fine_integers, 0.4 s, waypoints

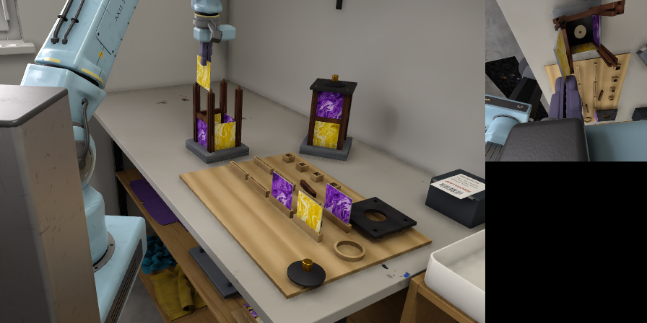R 627 -174 279, 8 4 -100, 55 -84 1, 1. Base. Camera -494 -298 504, 91 1 -42, 3 -100 3
62720,-17383,27859,-29918,-8905,-1388,102,0,0,0

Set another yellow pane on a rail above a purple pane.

62638,-17433,27103,-29919,-8895,-1399,3,-7,-3,-3
